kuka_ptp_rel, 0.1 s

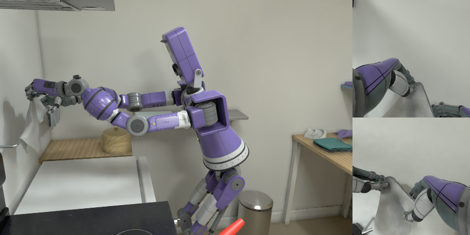R joints 103 7 -53 51 40 -32 81, 792 49 357, 43 80 -42, 90 -37 22, 46, tips 15 16 124, 21 78 126, 4 77 126, -12 78 122. L joints 101 6 -19 55 18 -46 42, 810 99 441, 67 -47 -57, -74 -35 -57, 0, tips 15 -40 124, 21 -53 126, 5 -52 125, -12 -46 120. Torso joints 448. Base. Camera 403 1408 724, -16 -94 -29, -99 16 2

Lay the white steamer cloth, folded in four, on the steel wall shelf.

R: GRIP(37.2)
R: SET_thumb({thumb_x 0.0, thumb_y 2.0, thumb_z 0.0})
R: SET_index({index_x 0.0, index_y -2.0, index_z 0.0})
R: SET_middle({middle_x 0.0, middle_y -2.0, middle_z 0.0})
R: SET_ring({ring_x 0.0, ring_y -2.0, ring_z 0.0})
